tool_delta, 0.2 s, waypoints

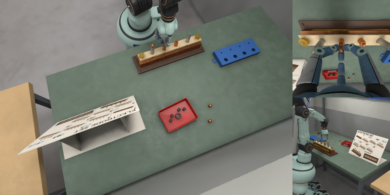R 82 625 500, 1 100 0, 99 -1 -17, 11, tips 0 -13 146, 11 6 147, -12 7 146. Base. Camera 760, -2 95 30, 100 2 0

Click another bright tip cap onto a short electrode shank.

R501500501499499500489t500509496i488492493m513495494 B500500500
